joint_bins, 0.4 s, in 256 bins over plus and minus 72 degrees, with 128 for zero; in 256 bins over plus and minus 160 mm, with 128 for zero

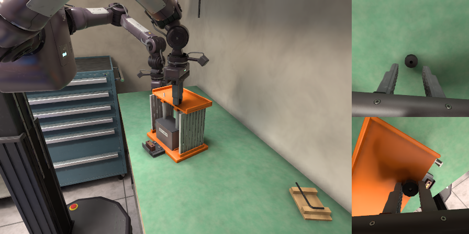R joints 125 20 -128 99 -61 28 16, 497 -102 1036, 0 0 -100, -51 -86 0, 26. L joints 97 49 -120 102 -64 -1 126, 457 249 881, 0 -1 -100, 27 96 -1, 40. Torso joints 772. Base. Camera 373 -787 1329, 15 87 -46, 99 -17 0

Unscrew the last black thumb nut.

128 128 129 128 128 128 42 49 128 128 128 128 128 128 128 94 128 128 128 128
